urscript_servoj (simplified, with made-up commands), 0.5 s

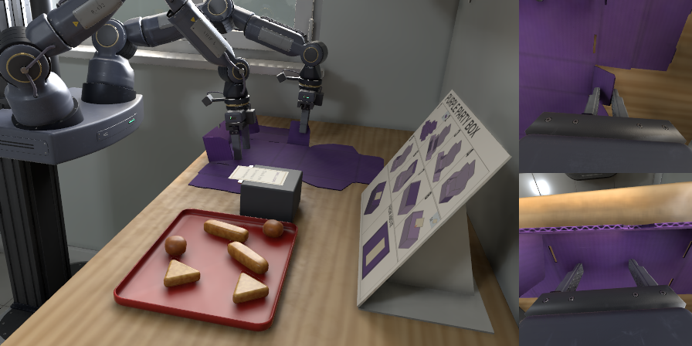R joints -38 67 -14 80 -14 38 41, 515 63 16, 14 0 -99, -2 100 0, 85. L joints 6 71 12 38 -33 76 8, 663 233 51, -5 0 -100, -1 100 0, 21. Torso joints 559. Base. Camera 817 -1092 437, -19 90 -38, 97 23 5
right: servoj([-0.6620, 1.1699, -0.2406, 1.3922, -0.2384, 0.6678, 0.7108])
right: rq_move(58)
left: servoj([0.1131, 1.2307, 0.2145, 0.6716, -0.5694, 1.3329, 0.1474])
left: rq_move(207)
set_torso([0.559])
set_base([0.000, 0.000, 0.0000])

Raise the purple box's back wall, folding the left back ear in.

right: servoj([-0.6591, 1.1871, -0.2431, 1.3894, -0.2398, 0.6534, 0.7138])
right: rq_move(57)
left: servoj([0.1093, 1.2397, 0.2126, 0.6546, -0.5717, 1.3434, 0.1417])
left: rq_move(222)
